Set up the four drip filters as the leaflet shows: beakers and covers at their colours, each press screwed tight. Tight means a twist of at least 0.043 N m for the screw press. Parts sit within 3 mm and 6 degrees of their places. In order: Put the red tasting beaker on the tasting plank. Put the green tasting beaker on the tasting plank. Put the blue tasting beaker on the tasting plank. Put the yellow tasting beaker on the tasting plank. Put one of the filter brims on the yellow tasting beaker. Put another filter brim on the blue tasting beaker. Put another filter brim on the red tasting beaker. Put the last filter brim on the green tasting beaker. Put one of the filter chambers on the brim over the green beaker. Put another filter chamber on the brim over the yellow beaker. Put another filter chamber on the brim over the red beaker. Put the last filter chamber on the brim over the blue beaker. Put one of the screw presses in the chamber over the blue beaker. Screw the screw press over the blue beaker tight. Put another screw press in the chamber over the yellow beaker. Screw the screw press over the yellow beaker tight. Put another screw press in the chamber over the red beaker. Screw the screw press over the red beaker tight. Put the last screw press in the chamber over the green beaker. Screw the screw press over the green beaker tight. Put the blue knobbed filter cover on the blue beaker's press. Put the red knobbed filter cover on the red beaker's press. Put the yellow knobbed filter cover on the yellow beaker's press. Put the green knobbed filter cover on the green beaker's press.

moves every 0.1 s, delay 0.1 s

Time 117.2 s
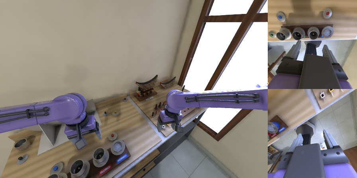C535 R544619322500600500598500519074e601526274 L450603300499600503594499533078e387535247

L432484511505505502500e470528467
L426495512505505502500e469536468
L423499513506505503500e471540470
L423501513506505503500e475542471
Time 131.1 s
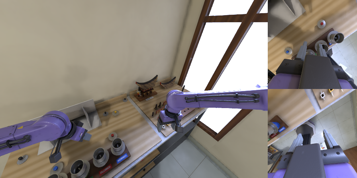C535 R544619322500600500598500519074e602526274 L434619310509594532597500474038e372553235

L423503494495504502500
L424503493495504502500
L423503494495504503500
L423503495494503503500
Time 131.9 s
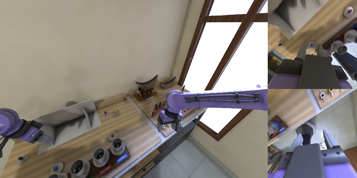C535 R544619322500600500598500519074e602526274 L386619307508597521594499466038e367578215

L424500494495503503500
L424500494495503503500
L425502494495504503500
L426507494495504503500
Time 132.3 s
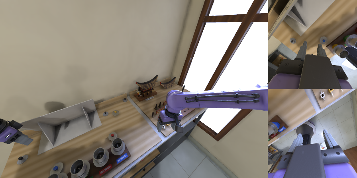C535 R544619322500600500598500519074e602526274 L363619305507598516592500462038e367578216

L428516494495504503500
L434530494495504503500
L443544494495503504500
L454557495496503504500
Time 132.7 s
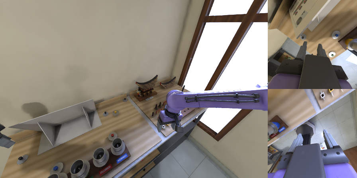C535 R544619322500600500598500519074e602526274 L340623303506599510591499457038e367571221

L465565497496504504500
L475568498496504504500
L484565499496504504500
L490557499
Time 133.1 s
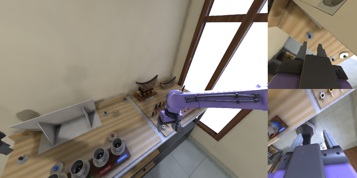C535 R544619322500600500598500519074e602526274 L328642302504600505589499454038e368569231

L495544499498502503500
L497529499
L499516499
hold
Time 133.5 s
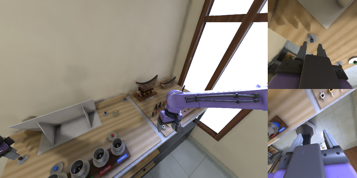C535 R544619322500600500598500519074e602526274 L326657302501600502587500451038e369571238

hold
hold
hold
L499511500499500500500e501507504
L499522501
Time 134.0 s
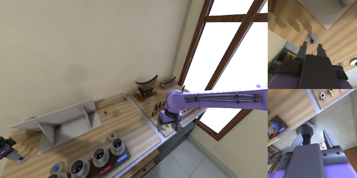C535 R544619322500600500598500519074e602526274 L325659302500600502587500451038e369572239

L499530501
L499530501
L499522500
L499513500500500500462
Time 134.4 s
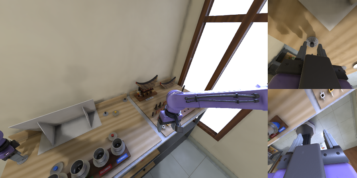C535 R544619322500600500598500519074e602526274 L325667302501600501587500451038e370575243

hold
L500502500500499500500
hold
hold
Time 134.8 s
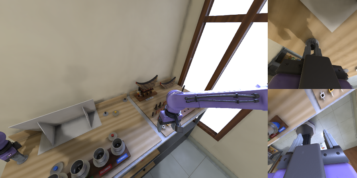C535 R544619322500600500598500519074e601526274 L325670302501600501587500451015e370577245

hold
hold
L500500500
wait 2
L500485500
L500469499
L501448499500499500500
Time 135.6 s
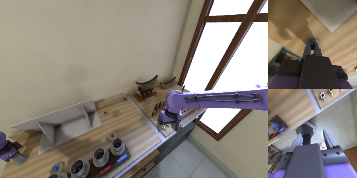C535 R544619322500600500598500519074e602526274 L325670302501600500588499452015e370577244

L503436498500498500500
L505428499
L506426498499498500500
L510426499499498500500e498487476
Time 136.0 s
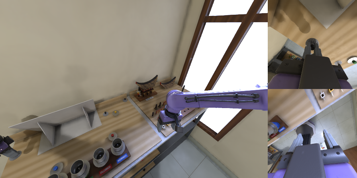C535 R544619322500600500598500519074e602526274 L325652302500600502588500453015e369570236

L515428499e499489478
L523430501499498500500e499492482
L531433501e500491484
L542441501499498500500
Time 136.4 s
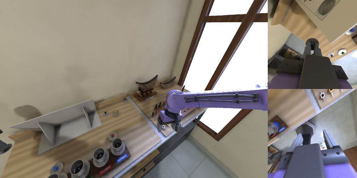C535 R544619322500600500598500519074e602526274 L330628302500600502589501455015e368566228

L553451503
L564468503499498499500
L571482504499498499500e499504492
L575492504
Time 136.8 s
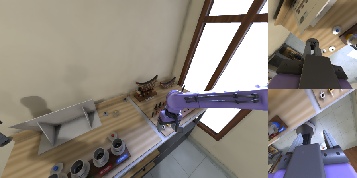C535 R544619322500600500598500519074e601526274 L345612303499600501590501457015e368565224

L576497504500498499500
L577499505500498499500
L577500505500498499500
L578501506
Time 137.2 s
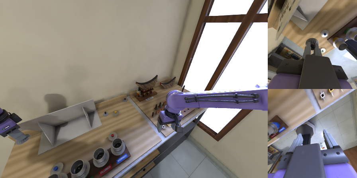C535 R544619322500600500598500519074e602526274 L368610305500600501591501459015e368565222

L578501507500498499500
L577501507e511471523
L576502505500498499500e513471526
L575501504500498499500e516471529
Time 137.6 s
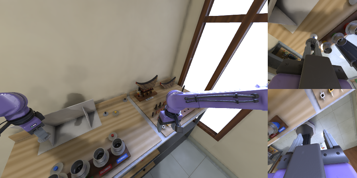C535 R544619322500600500598500519074e601526274 L392610307499600501592501461015e370556228

L576500503e520468532
L576500503500498499500e524467534
L577500502e527468536
L577501502500498499500e533468538
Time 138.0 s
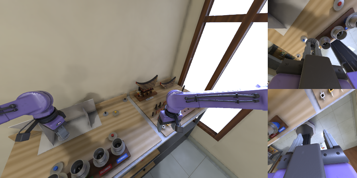C535 R544619322500600500598500519074e602526274 L416610309499600501593501462015e376546237

L578501503e539467539
L578501505500498499500e545469541
L579502506e549473542
L579507505500498498500e551480542
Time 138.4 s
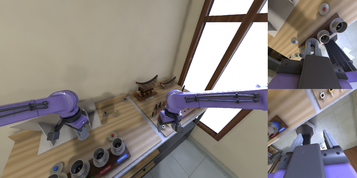C535 R544619322500600500598500519074e602526274 L440610310499600501593502464015e388535250

L577514504500498498500e552487542
L570528503e550497542
L560540503500498499500e546506542
L545551502
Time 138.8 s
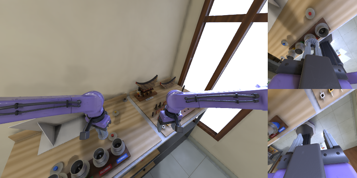C535 R544619322500600500598500519074e601526274 L464613312499600501594501466015e404530263

L530554502
L517548500500499499500
L508537500
L503523499
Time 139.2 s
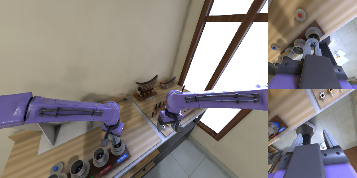C535 R544619322500600500598500519074e601526274 L475629312499600500595501468015e415534274

hold
hold
hold
hold
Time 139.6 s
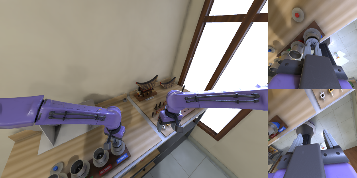C535 R544619322500600500598500519074e601526274 L476635312500600501595501468015e417536276

hold
L500501501
L500502501
L499504501
L499506501
L499507501
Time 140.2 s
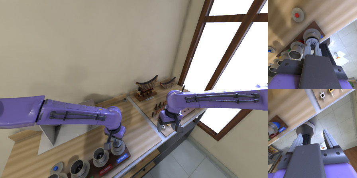C535 R544619322500600500598500519074e601526274 L476635312500600501595501468015e417536277

L500507500e498505503
L500507500
L500507500
L500508500
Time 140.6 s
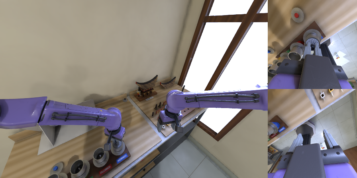C535 R544619322500600500598500519074e601526274 L476638313500600501595501468015e417537278

L500508500
L500508500
L500507500
L500507500
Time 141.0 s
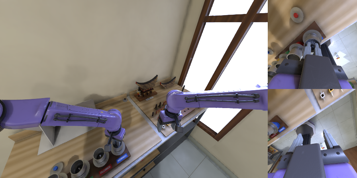C535 R544619322500600500598500519074e601526274 L476640313500600501595500468015e418539279

L500506500
L500505500
L500504500
L500504500
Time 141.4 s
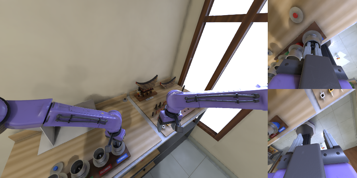C535 R544619322500600500598500519074e601526274 L476642313500600501595501468015e418539280

L500504501
L500505501
L500504500
L499503500
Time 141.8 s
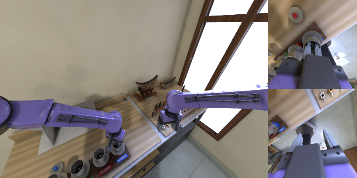C535 R544619322500600500598500519074e601526274 L476644313500600501595500468015e419540280

hold
hold
L500501500
hold
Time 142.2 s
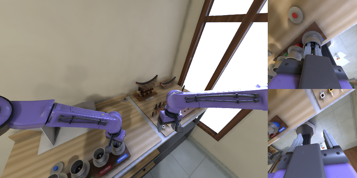C535 R544619322500600500598500519074e601526274 L476644313500600501595500468015e418540280

L500502500500507500500
L500505500500518500500e492509503
L500506500500536500500e486517505
L500505499500554500500e481523506
L499505500500567500500e479527506
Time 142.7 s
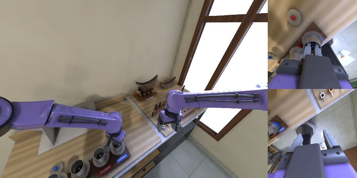C535 R544619322500600500598500519074e601526274 L476644313500600501589500454015e417542281

L499505500499573500500e479530506
L499505500499575500500
L499505500499576500500
L499505500500577500500e484528503
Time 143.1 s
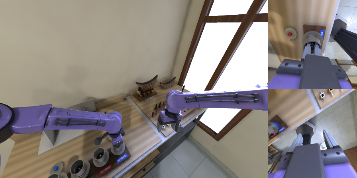C535 R544619322500600500598500519074e601526274 L475645314501600500533500406015e410550283

L499505500500577500500e485529503
L499505500499577500500e485529502
L499505500499577500500e489527502
L499505501499577500500e489527501
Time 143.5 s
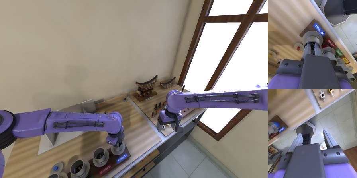C535 R544619322500600500598500519074e601526274 L475645315501600500452500412015e406559283

L499505501500577500500e491527501
L499505501500576500500e493526501
L499505501500576500500e493525500
L499506501499576500500e494525500
